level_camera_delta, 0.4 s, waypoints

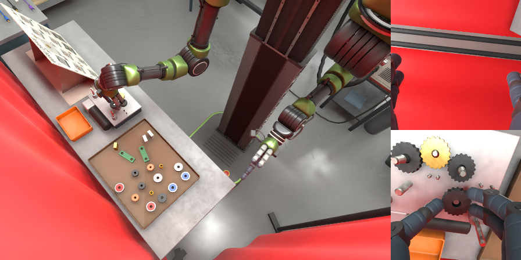R -290 917 556, 1 100 -1, 86 -1 -51, 29, tips 0 -24 145, 12 22 147, -12 23 147. L 240 786 234, -66 -7 -74, -5 100 -5, 126, tips 0 75 145, 12 -74 147, -12 -74 147. Base. Camera 1857, 6 90 43, 100 -7 0

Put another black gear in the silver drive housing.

R501526500500500500485t500508498i500494499m500493498 L500500500500500500500i500500500m500500500 B500500500
